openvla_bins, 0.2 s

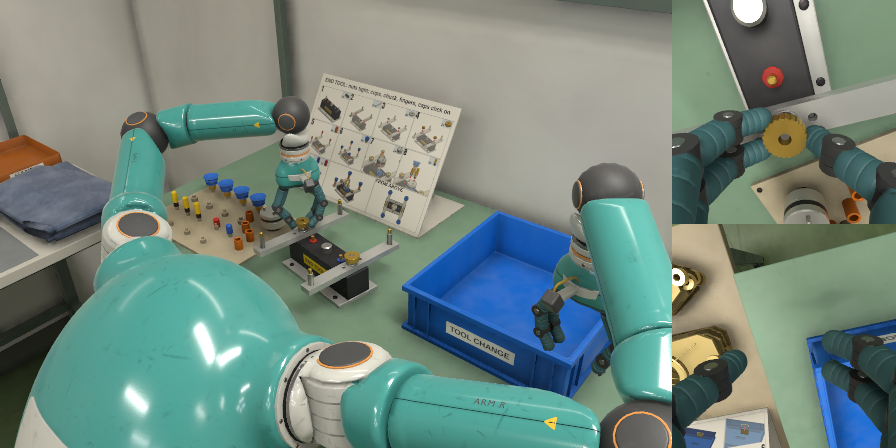R 318 167 836, 5 85 52, -61 -39 69, 51, tips 0 -34 145, 12 34 147, -12 34 147. L -70 -8 1326, 6 85 53, -94 22 -24, 20, tips 0 21 145, 12 -16 146, -12 -16 146. Camera 774, -4 -85 -52

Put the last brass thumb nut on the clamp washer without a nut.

128 128 128 128 128 128 102 128 128 128 128 128 128 128 128 128 128 128 128 129 148 140 11 128 127 127 128 128 128 128 128 128
